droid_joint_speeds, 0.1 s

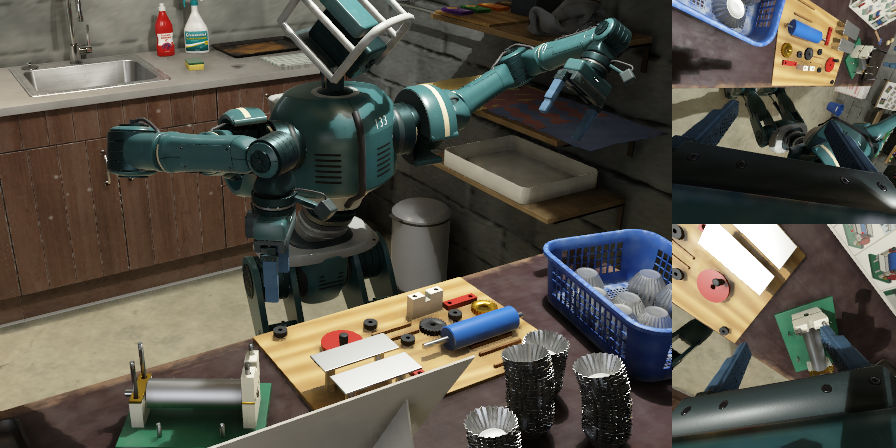R joints 121 54 -107 91 -72 98 -23, 475 -315 243, 1 0 -100, 85 -53 0, 89. L joints 53 113 -29 100 148 -104 12, 264 420 346, 10 -61 -79, -2 -79 61, 110. Torso joints 380. Base. Camera 1522 -715 851, -82 39 -42, 43 90 0

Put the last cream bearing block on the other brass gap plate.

[0.01, -0.26, 0.01, 0.58, 0.11, -0.25, 1.29, 0.19, -0.01, -0.01, 0.01, -0.01, 0.00, 0.00, 0.01, 0.00, -0.001, 0.000, 0.000, 0.00]
